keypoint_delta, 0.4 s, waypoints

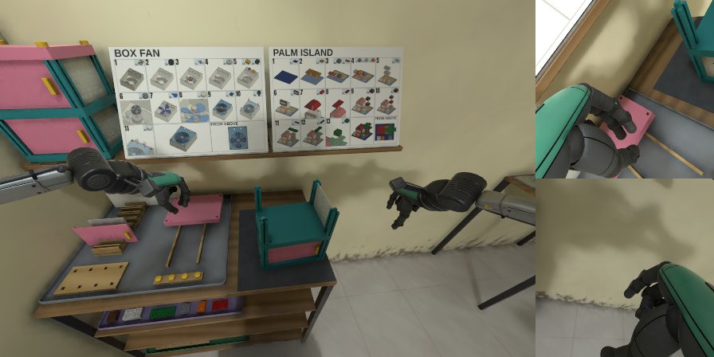R 388 437 382, -7 100 2, 29 0 96, 44, tips 15 6 125, 15 87 125, 6 43 75, -10 40 66, -21 39 60. L -247 375 359, 2 100 3, -40 3 -92, 12, tips 15 -33 124, 23 -61 125, 6 -61 125, -10 -40 66, -21 -39 59. Base. Head -6 36. Camera 1430, 0 61 79, 100 0 0

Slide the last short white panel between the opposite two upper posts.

R500500500499501496502501504t500500500i500501500m500500500r500500500l500500500 L349554522508499500486500496t500500500i500500500m500500500r500500500l500500500 B500500500
